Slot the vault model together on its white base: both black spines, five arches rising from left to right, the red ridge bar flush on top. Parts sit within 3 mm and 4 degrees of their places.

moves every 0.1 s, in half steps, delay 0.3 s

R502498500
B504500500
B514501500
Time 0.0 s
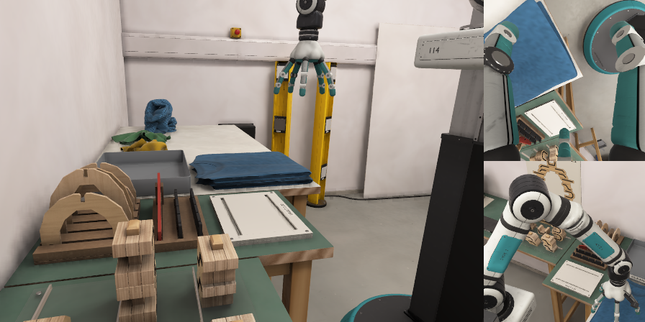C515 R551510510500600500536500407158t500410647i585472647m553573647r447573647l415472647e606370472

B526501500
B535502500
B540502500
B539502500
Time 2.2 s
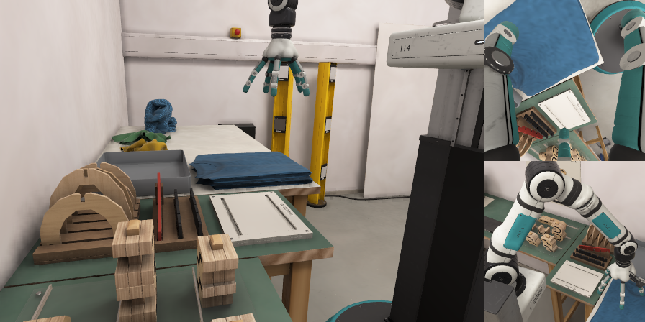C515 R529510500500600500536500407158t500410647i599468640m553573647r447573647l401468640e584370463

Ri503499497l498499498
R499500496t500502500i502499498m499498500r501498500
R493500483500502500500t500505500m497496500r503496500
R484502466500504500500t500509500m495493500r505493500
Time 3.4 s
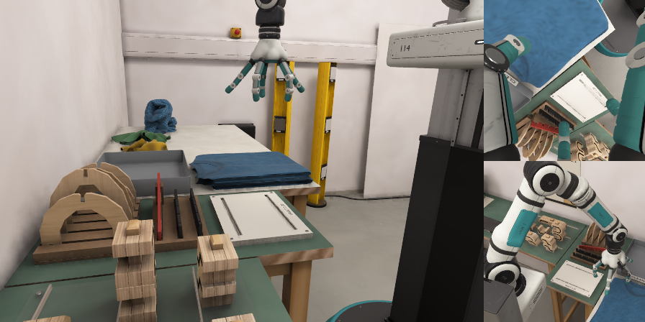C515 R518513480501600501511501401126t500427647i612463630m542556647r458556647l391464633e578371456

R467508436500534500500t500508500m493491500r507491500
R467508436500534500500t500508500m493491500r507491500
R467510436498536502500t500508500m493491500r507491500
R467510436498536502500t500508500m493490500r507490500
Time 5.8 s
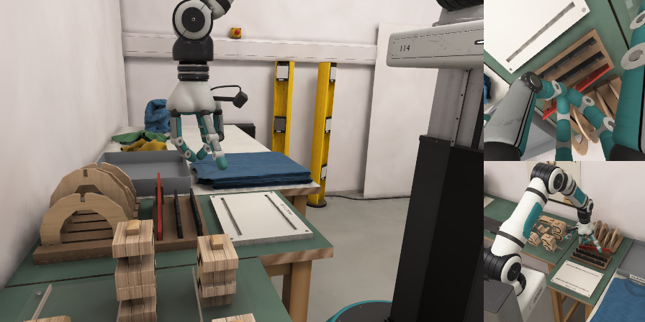C515 R478540406501600500403500476000t500494639i608465633m506504641r494504641l390464632e546402421

Ri502500498
hold
Rm502503502
R503496504i503499497
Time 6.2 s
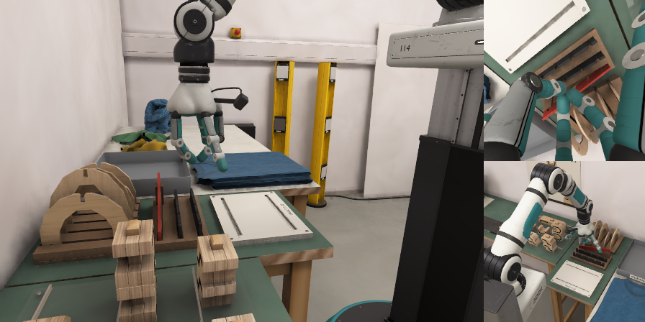C515 R478540406500600500403500476007t500488644i610464632m507509644r492509644l390464631e546403421

hold
hold
hold
R502504502
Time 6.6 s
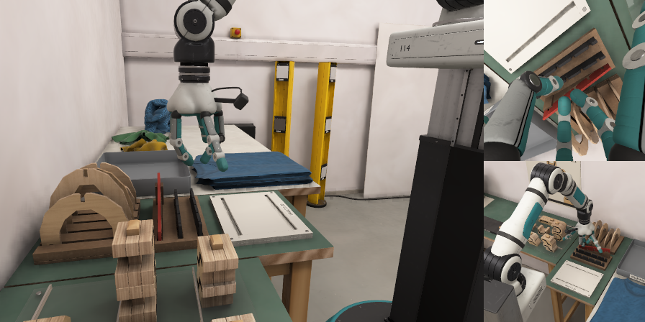C515 R478540406500600500403500476017t500483647i610464632m510513647r490513646l387463629e546403421

R502516502e498520500
R500532502e500536500
R500544502e498548500
R500550500e496552499
R502546500e496548499
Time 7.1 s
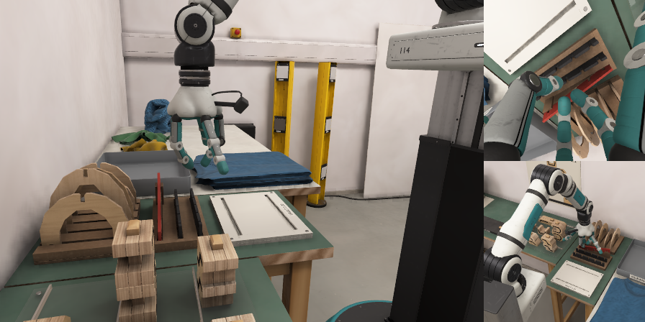C515 R478543406500600500403500476017t500483647i611464631m510513647r490513646l387463629e546404421

R502538502e498542500
R502536502e500540500
R502534502e500540500
R500524502e504532501
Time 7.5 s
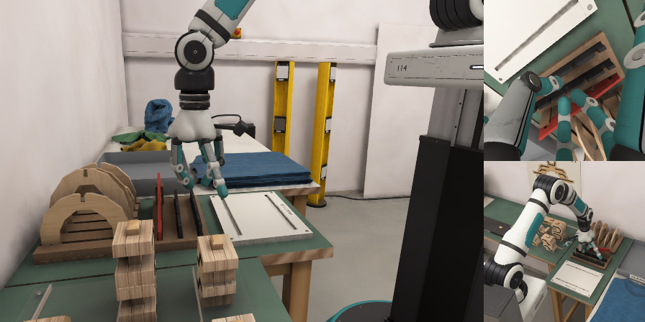C515 R478553406500600500403500476017t500483647i611464631m510513647r490513646l387463629e546414421

R500508502
hold
hold
hold
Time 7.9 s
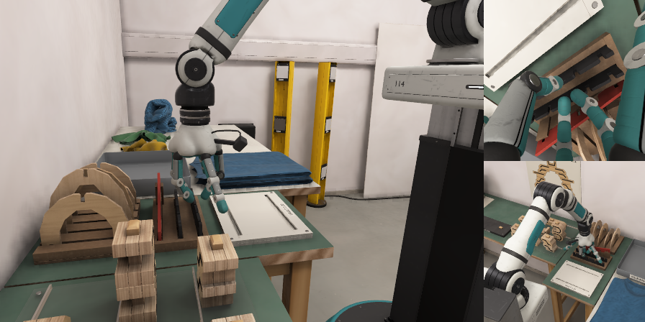C515 R478560406500600500403500476017t500483647i611464631m510513647r490513646l387463629e546422421

hold
R498514500
R496528501
R498534500
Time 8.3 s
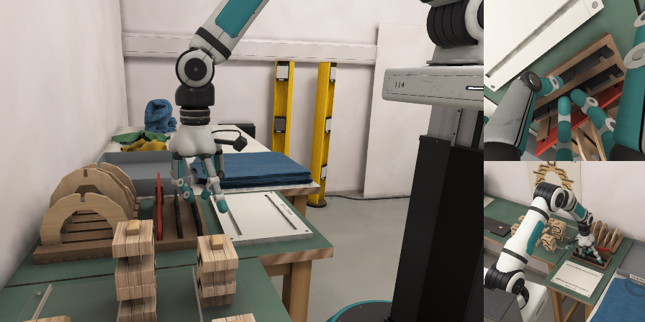C515 R478560406500600500403500476017t500483647i611464631m510513647r490513646l387463629e546422421

R500528502t500502500i502499498m499498500r500499501
R502522502t500505500m497496500r502497501
R500516502t500505500m497496500r503496500
Rt500505500m496495500r504495500
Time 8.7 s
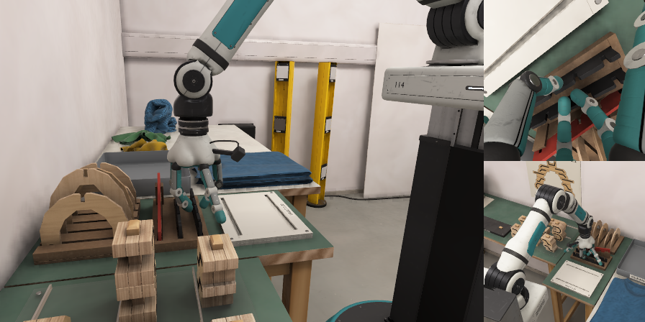C515 R477566406500600500403500476017t500483647i611464631m510513647r490513646l387463629e544426420

R502502500t500505500m496495500r504495500
Rt500505500m496495500r504495500
Rt500500499m498498499r505493501
R500496502t500513492i499501501m492489492r508489492l502501502
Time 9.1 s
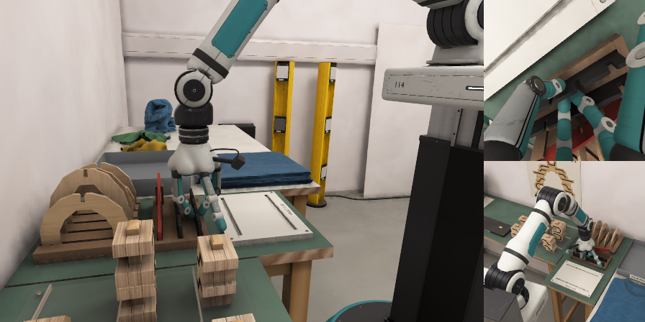C515 R477569406500600500403500476008t500489647i613463629m507509647r493510647l387463629e543429420

R500480502t500525481i496501503m485480482r515481481l505502505
R505460503t500534472i493502506m480474474r519475471l506502505
R519448505t500532473i493502506m481475475r519476474l506502505
R538444510i495502504l506502505
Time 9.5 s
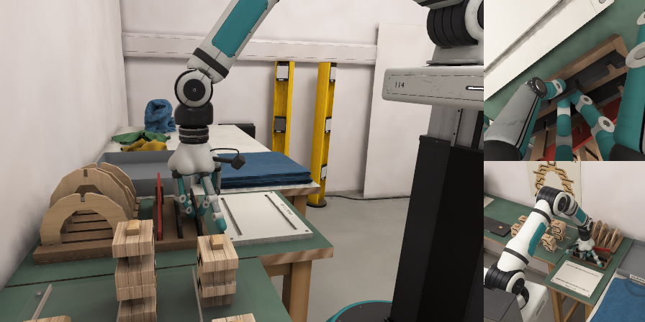C515 R477568406500600500403500476003t500490647i612464630m506507648r494507649l388464630e543429420

R566450518502500500500i497501502r519476476l506502505
R589462524t500531475i497501502l506502504
R604476526502500502500i497501502m482474475l506502504
R608486529504500501500i496501503l506502504
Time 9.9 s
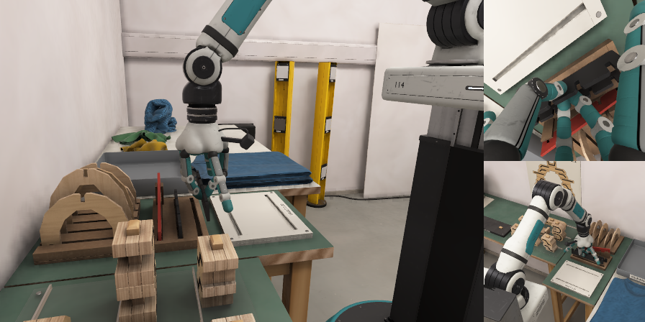C515 R483557408499600500403499476001t500492646i602467638m505507647r494507647l395466636e548420421

R608498529l507502504
R604510528502500500500
R591524524502500500500i501500499r518476477
R574534518502500500500l504501502
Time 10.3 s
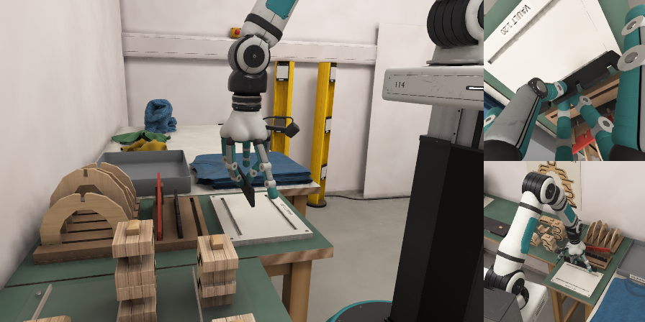C515 R505553413498600503403499476001t500492646i599468641m505507647r494507647l402468641e559405423

R547540513502500500500
R521538507l504501502
R507522503
hold
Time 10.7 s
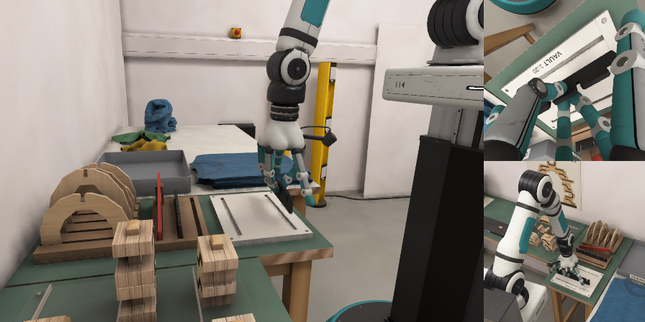C515 R522558417498600504403499476001t500492646i597469642m505507647r494507647l407470643e562402424

hold
hold
R502508502496498503500t499531474m482473474r518477478
R503518504493496507500
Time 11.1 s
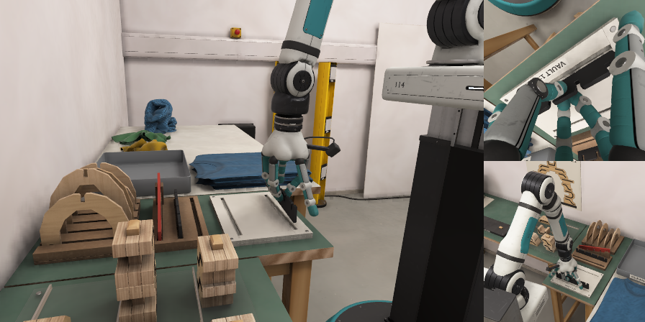C515 R525563418498600504403499476001t500492646i595469643m505507647r494507647l410471645e559405423

R503522504
R502518502
R502510498498500502500
R503502495
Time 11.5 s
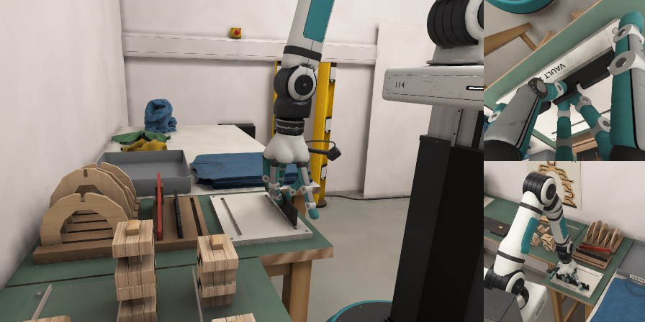C515 R525566418495600501403496474001t500492646i595469643m505507647r494507647l410471645e558406424

R502502498498500498500
R500504502496500499500
R501506504494500499500t499531474m483472473r518478479
R501504504
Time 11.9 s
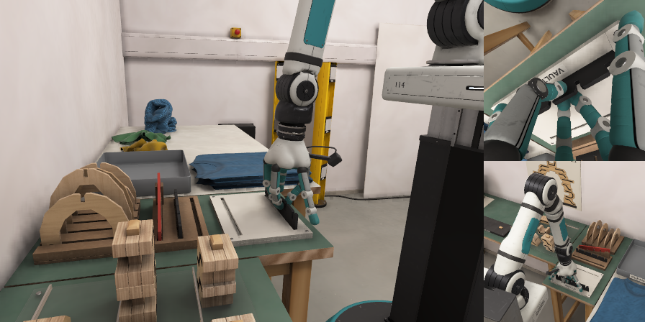C515 R525568418494600500404495474001t500492646i595469643m505507647r494507647l410471645e557408423

hold
hold
Rt499525482i504499498m486478481r513483486
Rt500509495i501500499m495492495r505494496
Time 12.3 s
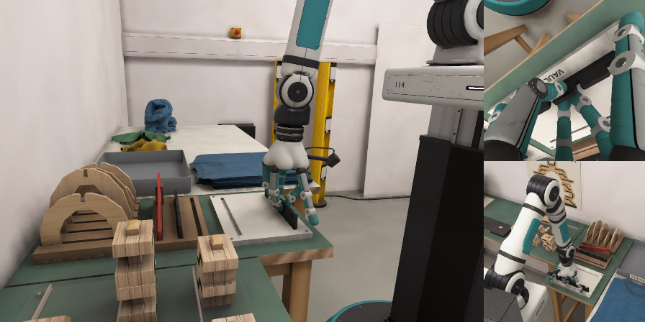C515 R525569418495600497403495474001t500492646i595469643m505507647r494507647l410471645e555409425

Rt500499500i499500500m501500500r500501500
Ri499500501
Rt500499499i497501502m500500499r500500499
Rt500500499m500500499r500500499
Rt500498499i502499499m502503499r499502499l496499498
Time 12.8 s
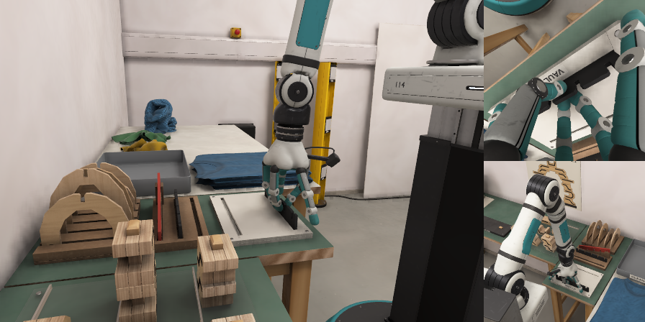C515 R525569418495600497403495474004t500491646i596469643m505508647r493508648l410471645e555409425

Rt500494500i509497494m503505499r497505499l490497494
Rt500492500i510497493r498504499l487496492
Rt500495501i512496491l487496492
Rt500499501i508498494l488496491
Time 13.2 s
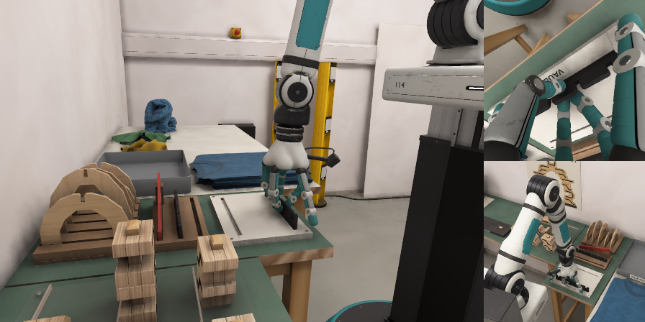C515 R525570418495600497403495474008t500489646i594470644m507509647r492509648l410471645e555409425

Ri506498495l490497492
Ri504499496l492498493
Rt500501500i505498496
Ri506498495
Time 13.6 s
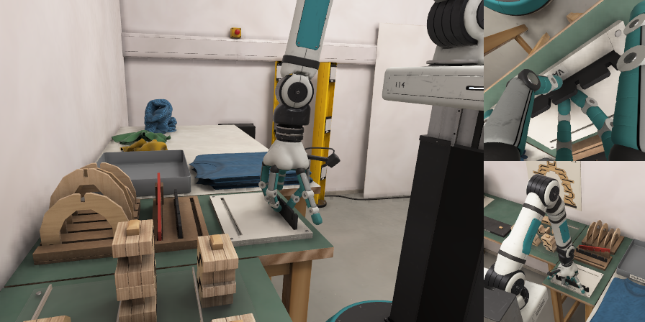C515 R525570418495600497403495474018t500482646i605466636m509514646r490513647l396466636e555409425

R502496502
R502482502
R498464500
R483452497l499499500
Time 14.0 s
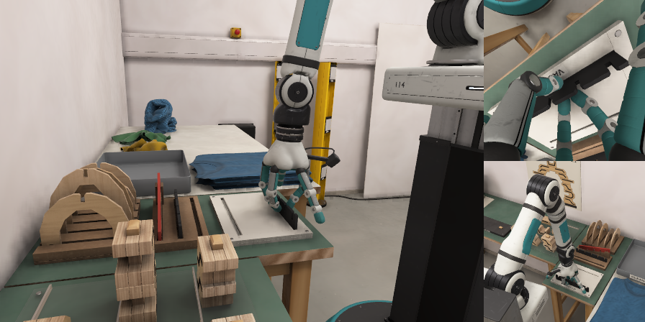C515 R525570418495600497403495474017t500483647i611464631m509514646r490513647l388464630e555409425

R464450492498500502500
R439454486499500506500
R418462481501500508500t500501500m500499500r501499500
R405470477501500508500t500503499r502498499
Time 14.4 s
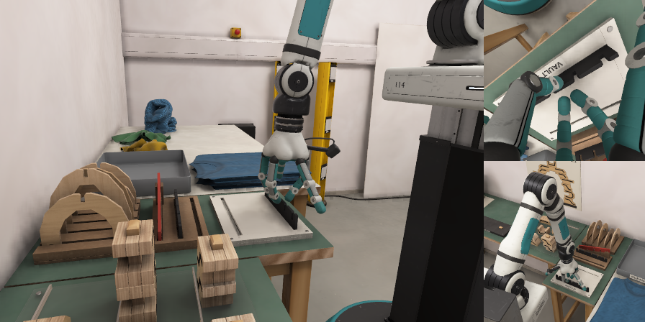C515 R524563418495600497403495474017t500484647i612464630m509514646r490513647l387464629e560404425

R403478475500502510500t500508496i499500501m497494497r505494496l504501504
R403484475500502512500t500501500i501500499m501500500r501500500l500501500
R403490477500500510500t500498501m500500501l499500500
R401498478500500510500t500496502l499500499
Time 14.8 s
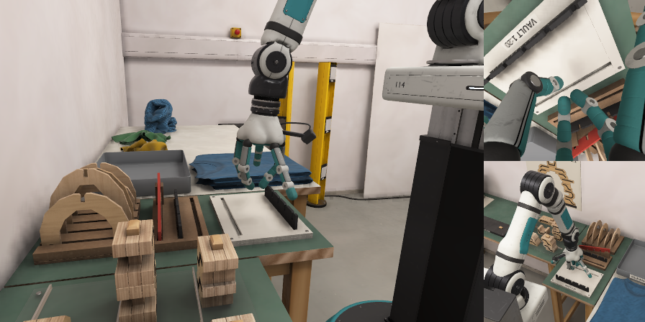C515 R507555413490599498404490474016t500485647i612464630m509513646r491513647l387463629e561403425

R403506477500500512500i502499498r499501501l498499498
R418518479500500510500
R432526483499500508500
R458532491
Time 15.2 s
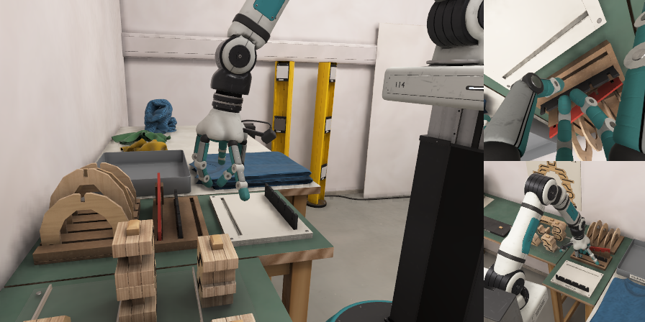C515 R484553408483598498405483475014t500486646i611464631m509512647r492512646l388464630e555410422

R483532497
R498518500
R502504502
hold
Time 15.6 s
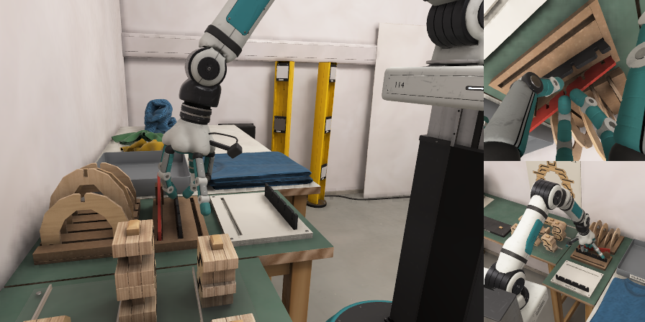C515 R469558404478598498406478475014t500485646i613463629m509512647r491512647l387463629e548420420

hold
R500508502
R501520504500502500500
R501526504
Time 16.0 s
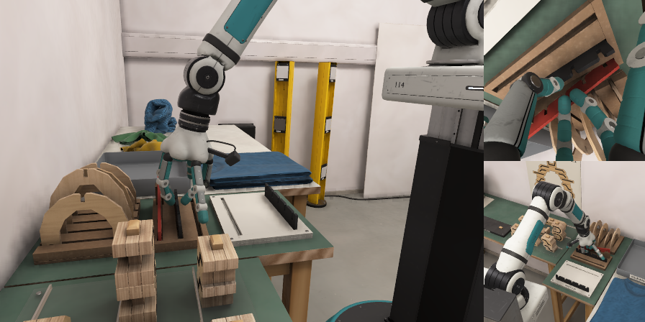C515 R468561404477597498406478475014t500485646i613463629m509512647r491512647l387463629e547422420

R500526502t500501500m499498500r501498500
R500522502t500505500m497496500r503496500
R502516502m497496500r503496500
R502508502t500505500m496495500r503495500
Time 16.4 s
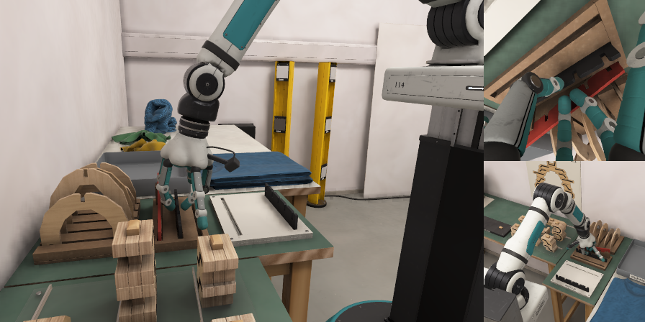C515 R468565404478597498406478476014t500485646i613463629m509512647r491512647l387463629e545425420

Rt500501500m496495499r503495499
Rm496495501r501498499
Rt500513492i498501501m492490492r508490492l502501502
R502496500t500525482i496501504m486481482r515481483l505501504
